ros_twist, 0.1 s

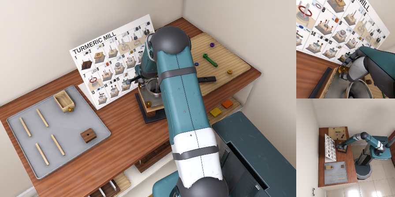R -95 -606 103, -1 0 -100, -26 -96 0, 7, tips 10 30 125, 20 62 126, 7 43 70. Base. Camera 261 133 1029, -29 -55 -78, -88 48 -1

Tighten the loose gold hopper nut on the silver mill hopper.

twist: {linear: {x: 0.000, y: 0.000, z: 0.000}, angular: {x: 0.00, y: 0.00, z: 0.00}}
gripper: {position: 0.000}
thumb: {thumb_x: 0.000, thumb_y: 0.000, thumb_z: 0.000}
index: {index_x: 0.000, index_y: 0.000, index_z: 0.000}
middle: {middle_x: 0.000, middle_y: 0.000, middle_z: 0.000}
cmd_vel: {linear: {x: 0.000, y: 0.000}, angular: {z: 0.00}}
